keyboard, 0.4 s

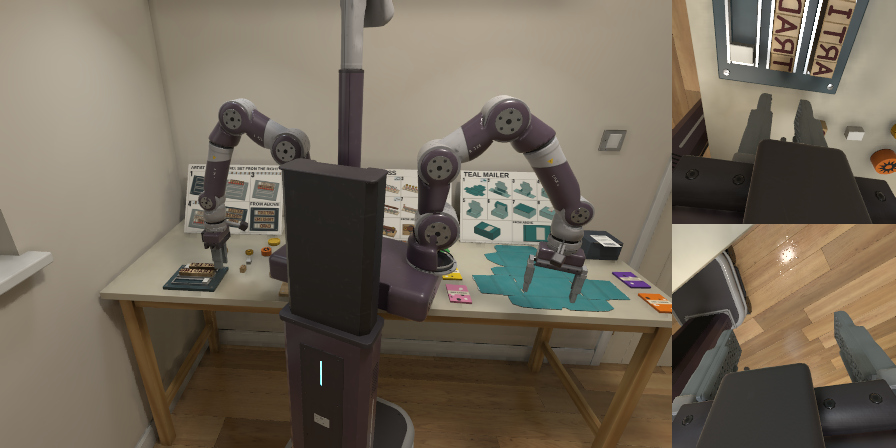R 548 527 764, 0 100 1, 90 0 -44, 94. L -378 608 1034, 0 100 0, 11 0 99, 25. Base. Camera 674, 0 41 91, 100 -1 0

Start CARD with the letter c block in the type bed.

R> w1 L> d42 f14 w46 e2 z10
